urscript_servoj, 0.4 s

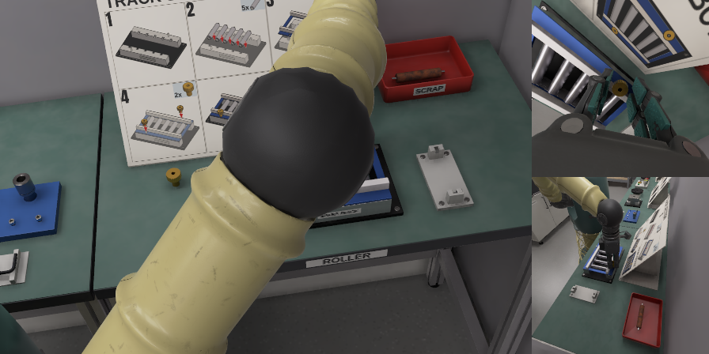R joints 137 8 40 87 146 65 141, 781 28 935, 0 0 -100, 99 -13 0, 35. Torso joints 432. Camera 219 -543 1700, 38 55 -74, 77 -63 -7
servoj([2.3969, 0.1332, 0.6939, 1.5204, 2.5466, 1.1324, 2.4660])
rq_move(175)
set_torso([0.432])

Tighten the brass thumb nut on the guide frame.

servoj([2.3406, 0.1935, 0.7954, 1.5214, 2.4301, 1.1860, 2.0464])
